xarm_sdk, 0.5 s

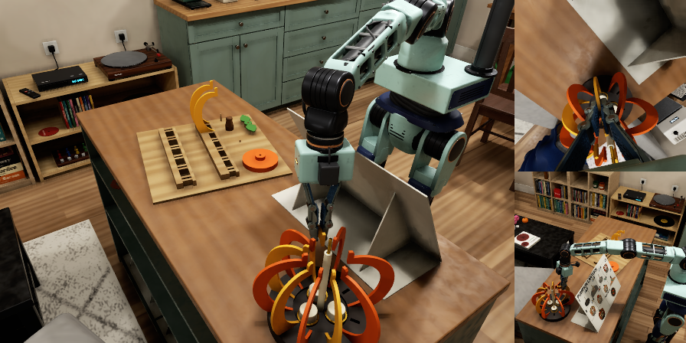R 688 316 170, 6 12 -99, -88 48 1, 5. Base. Camera 1103 730 716, -45 -68 -58, -84 55 0
arm.set_servo_cartesian([687.8, 316.1, 169.7, 179.6, 7.6, -118.9])
arm.set_gripper_position(31)
base.move(0.0, 0.0, 0.0)

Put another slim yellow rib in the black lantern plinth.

arm.set_servo_cartesian([687.9, 316.2, 162.5, 179.5, 7.6, -118.9])
arm.set_gripper_position(0)
base.move(0.0, 0.1, 0.0)
